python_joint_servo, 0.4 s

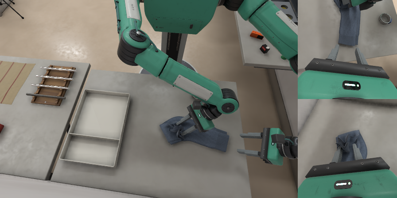R joints 93 -13 -111 65 -107 105 -41, 633 72 842, 33 -61 -72, -88 -47 0, 35. L joints 71 46 -64 69 113 -92 -83, 672 300 870, -17 -62 -77, -97 26 0, 54. Torso joints 528. Base. Camera 864 -13 1514, -46 -10 -88, -15 99 -3
right.servo_j([1.631, -0.231, -1.931, 1.135, -1.862, 1.841, -0.720])
right.gripper.move(0.035)
left.servo_j([1.232, 0.804, -1.111, 1.199, 1.969, -1.611, -1.456])
left.gripper.move(0.054)
torso.move(0.528)
base.move(0.000, 0.000, 0.000)

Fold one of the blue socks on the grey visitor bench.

right.servo_j([1.641, -0.245, -1.921, 1.129, -1.852, 1.855, -0.722])
right.gripper.move(0.065)
